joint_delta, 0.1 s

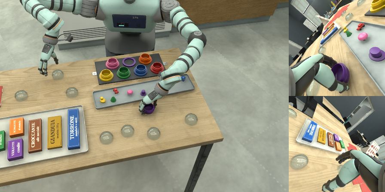R joints 135 94 -97 111 -130 94 -137, 595 -340 931, 0 0 -100, 90 -43 0, 71, tips 13 -3 105, 18 81 106, 4 81 105. L joints 108 50 -76 61 131 -67 -12, 725 112 816, 0 0 -100, -50 86 0, 49, tips 13 -7 105, 18 -69 106, 3 -67 106. Torso joints 73. Base. Camera 1514 69 1822, -65 2 -76, -1 100 3

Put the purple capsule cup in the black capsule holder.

Ri500500500m500500500 L501500500499501498501483t500491499i500504499m500500500
